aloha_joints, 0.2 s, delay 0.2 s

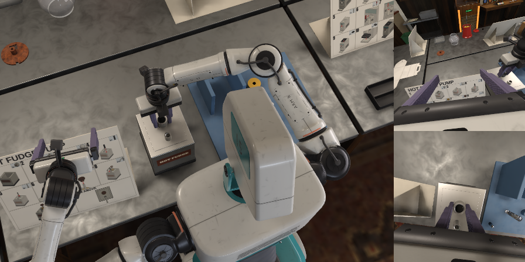R joints 113 -5 -111 76 -63 75 -103, 449 75 177, 3 0 -100, -7 -100 0, 37. L joints 140 100 -94 136 -86 81 -153, 403 352 387, 78 -16 -61, -20 -98 0, 128. Torso joints 352. Base. Camera -189 240 1460, 39 -18 -90, -42 -91 -1
[2.451, 1.752, -1.645, 2.366, -1.507, 1.408, -2.662, 1.00, 1.980, -0.083, -1.942, 1.322, -1.093, 1.305, -1.800, 0.29, 0.352, 0.000, 0.000, 0.000]

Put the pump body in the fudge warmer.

[2.451, 1.751, -1.645, 2.365, -1.507, 1.408, -2.662, 1.00, 1.975, -0.083, -1.946, 1.324, -1.097, 1.299, -1.799, 0.40, 0.352, 0.000, 0.000, 0.000]
